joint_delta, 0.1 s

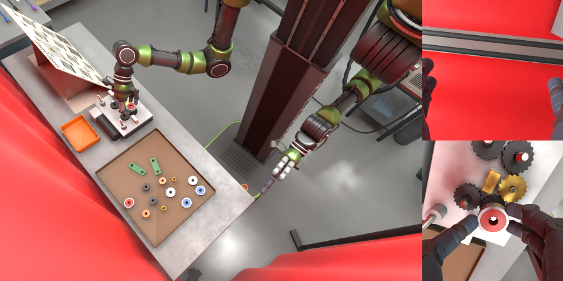R joints 34 -2 116 32 -91 129, 436 -390 944, -2 0 -100, -91 -41 2, 29, tips 0 -24 145, 12 22 147, -12 22 146. L joints -7 -55 140 -10 -31 13, 359 215 1071, 100 0 7, 7 0 -100, 126, tips 0 75 145, 12 -74 147, -12 -74 147. Torso joints 696. Base. Camera 694 193 1857, -36 -24 -90, -67 74 7

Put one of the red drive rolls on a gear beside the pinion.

R500495484500518489485t500507498i500494499m500494498 Li500500500m500500500
